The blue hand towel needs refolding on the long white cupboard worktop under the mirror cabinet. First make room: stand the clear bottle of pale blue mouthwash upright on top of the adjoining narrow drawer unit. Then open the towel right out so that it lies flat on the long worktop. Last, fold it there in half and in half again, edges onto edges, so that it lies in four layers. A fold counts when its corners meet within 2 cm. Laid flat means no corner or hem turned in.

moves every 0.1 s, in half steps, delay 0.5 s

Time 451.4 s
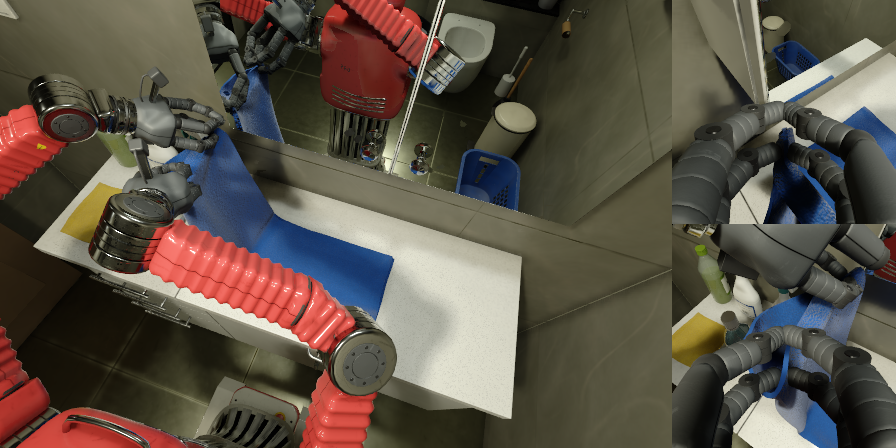C560 R438628344481560578597500524000t518495647i518505648m482508644r482491644e518630273 L450628376567558546557500418000t518504647i518495648m482491645r482509645e349628306

R568556487495500498500 L568556487497500506500e557496511
R568556487495500498500 L570556488497500506500e559498510
R570558486495500498500 L570558486497500506500e562504511
R570560486495500498500 L570560486496502505500e565508512
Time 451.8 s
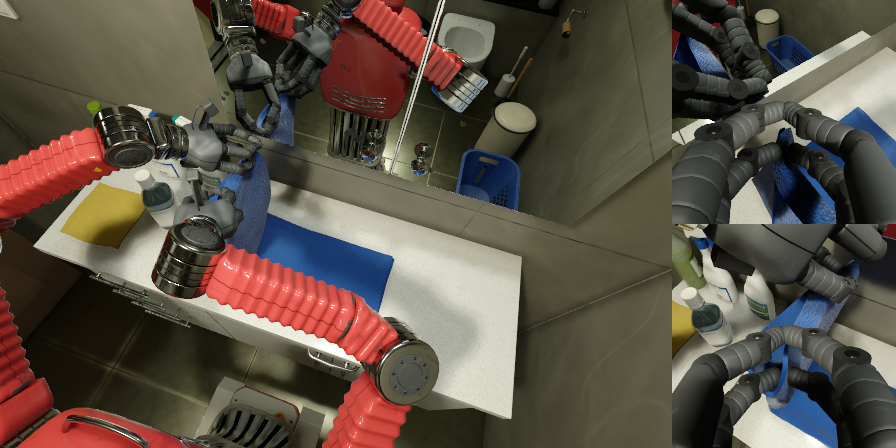C560 R455640340485563576598500519000t518495647i518505648m482508644r482491644e534637271 L467640372566560545556500417000t518504647i518495648m482491645r482509645e358627309

R570560488495500498500 L570558488496500505500
R568556487493500499500 L570556488498500505500
R565556487 L569556485498500505500
R568556487495500498500 L569558485496500505500
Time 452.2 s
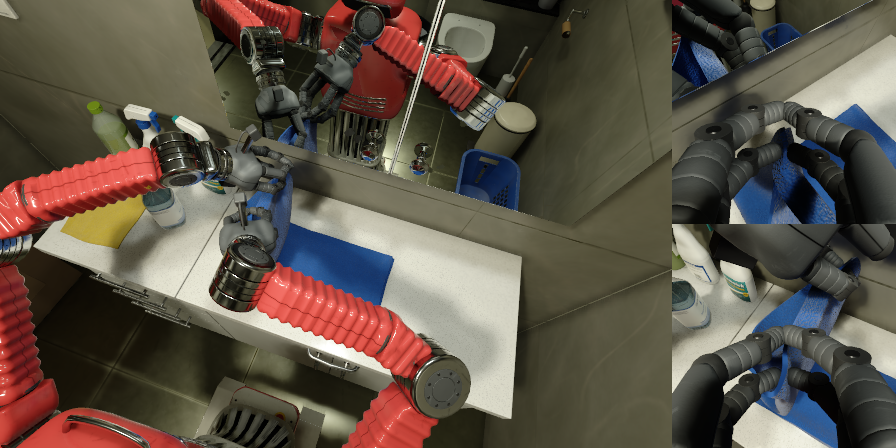C560 R469652337485566574598500520000t518495647i518505648m482508644r482491644e548646266 L482652369563564543557500418000t518504647i518495648m482491645r482509645e370626311

R565556487 L564554485497500504500
R561556482497500499500 L561554484
R555554480 L556552482
R553554481 L552554480500500500500
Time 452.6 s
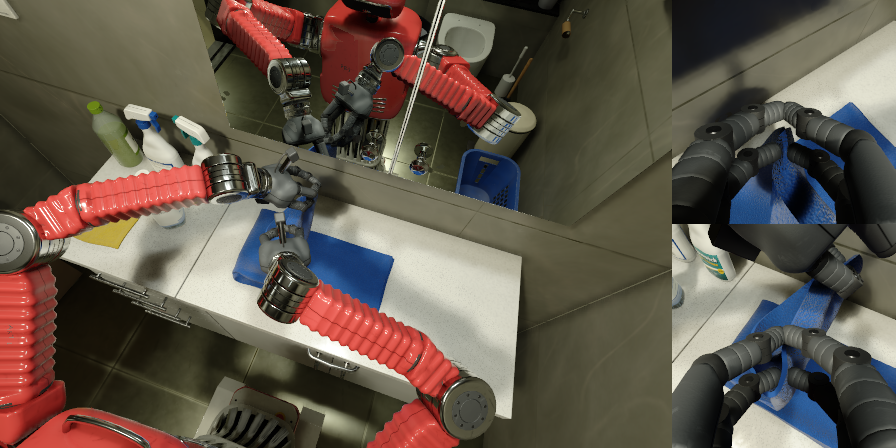C560 R482664335486568572598500520000t518495647i518505648m482508644r482491644e560656259 L495664367561568541556500417000t518504647i518495648m482491645r482509645e385628313

R553554481 L552554480
R552552480 L552552480
R551550480 L551552480e551522489
R549550481 L549548481
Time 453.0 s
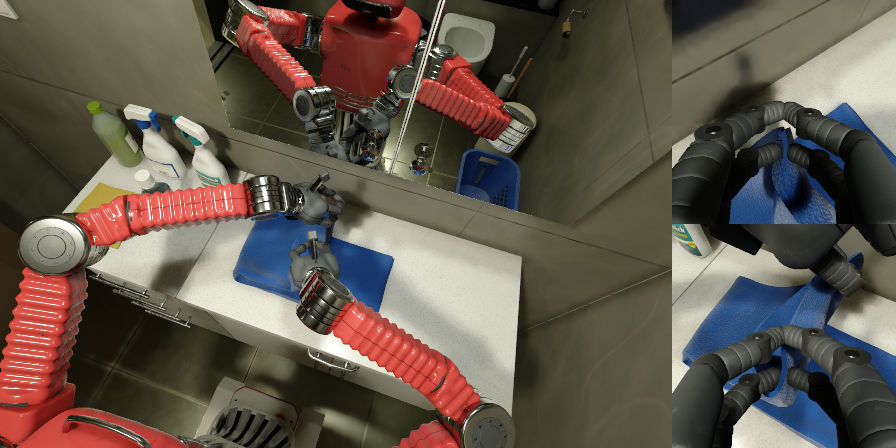C560 R498678332486570570598500520000t518495647i518505648m482508644r482491644e570666249 L511678364558571540556500417000t518504647i518495648m482491645r482509645e399633314

R541542483 L541540483
R529528487 L529528487
R514514493 L514514493
L505502497
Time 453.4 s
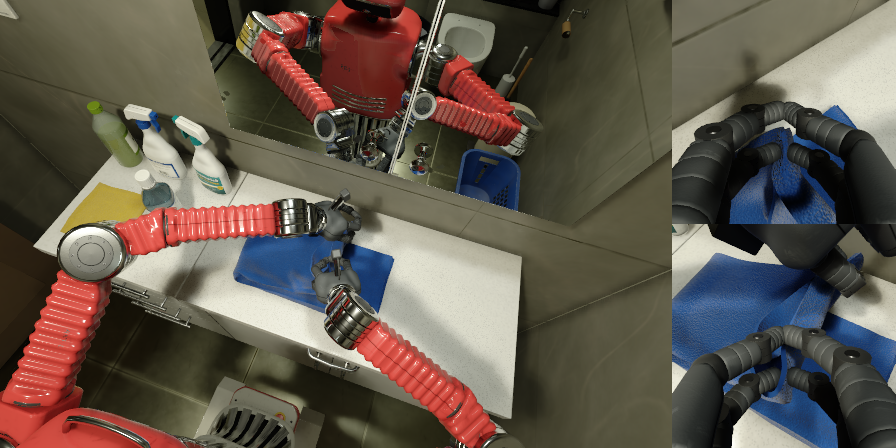C560 R508689329486571569598500520000t518495647i518505648m482508644r482491644e577674237 L521689361558571540556500417000t518504647i518495648m482491645r482509645e410638314

R501498497
hold
hold
hold
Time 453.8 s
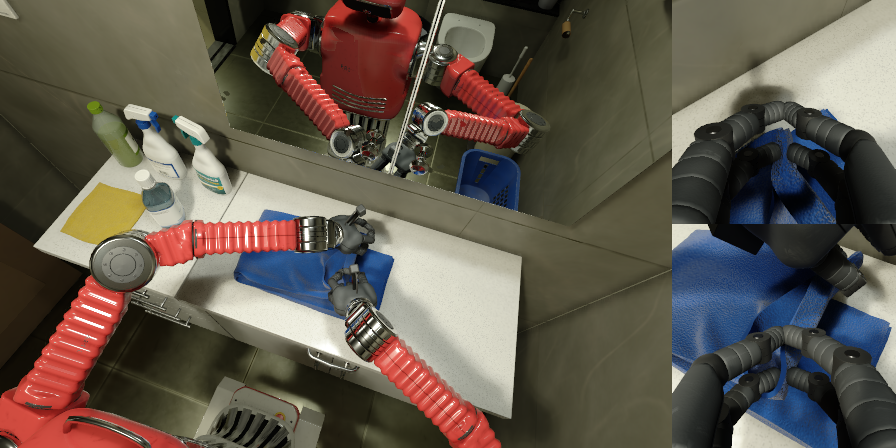C560 R518700325486570570598500520000t518495647i518505648m482508644r482491644e581678227 L531700357558571540556500417000t518504647i518495648m482491645r482509645e419643312

hold
hold
hold
L499494498
hold
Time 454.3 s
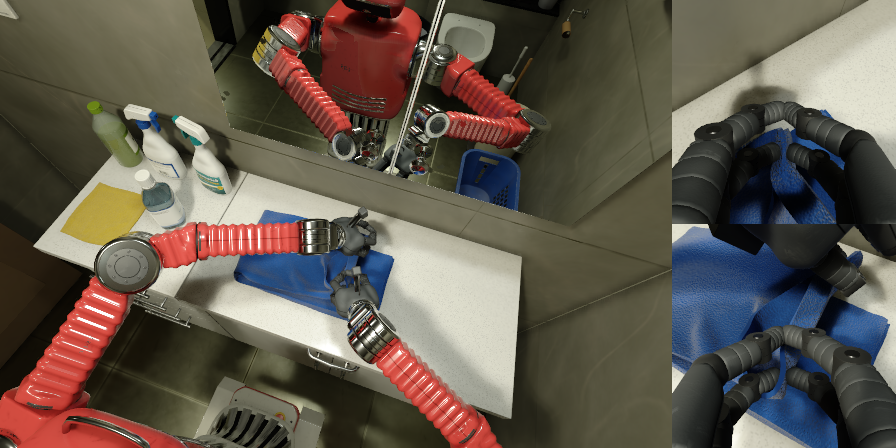C560 R519700325486571569598500520000t518495647i518505648m482508644r482491644e581679225 L532700357558571540556500417000t518504647i518495648m482491645r482509645e420644311

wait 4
R507502496500502504500 L507502496
R517508493498504510500 L514510493
R529516492498506514500 L526518489500498500500
R537520490498508517500 L531522491500496500500
R538522487497508520500 L535524489500496500500
R539520489497508520500e507502453 L535524489
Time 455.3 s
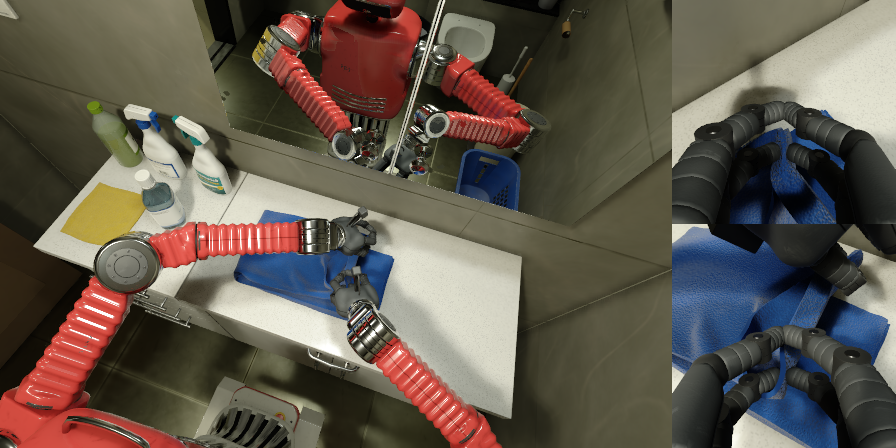C560 R519700325486571569598500520000t518495647i518505648m482508644r482491644e581679226 L532700357558571540556500417000t518504647i518495648m482491645r482509645e420643311

R539522489498506517500 L533524490502496499500
R535522489498506514500 L531522491
R532524488498504510500 L530526489
R530522489 L528526490500500500500
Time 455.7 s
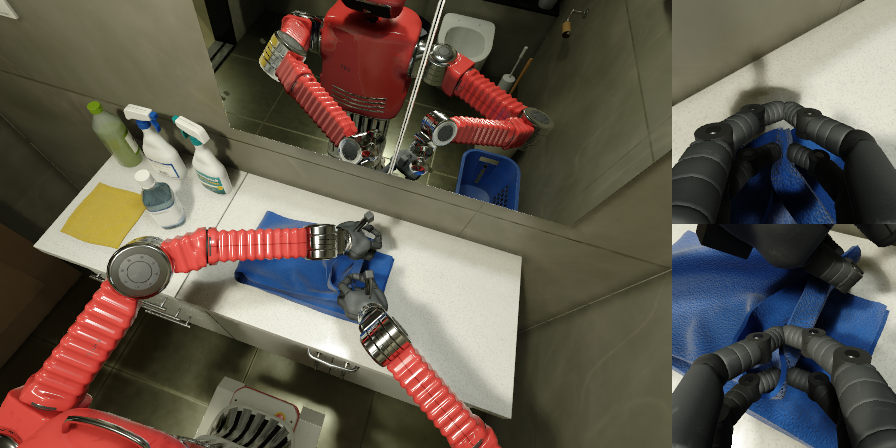C560 R524704324482570569598510515000t518495647i518505648m482507644r482491644e582681219 L537704356558571540558500418000t518504647i518495648m482491645r482509645e425647310

R526522489 L525526492e524540494
R522520491 L522522491e521544496
R512512494 L517514493e512532496
R507502496 L507504496e507520501
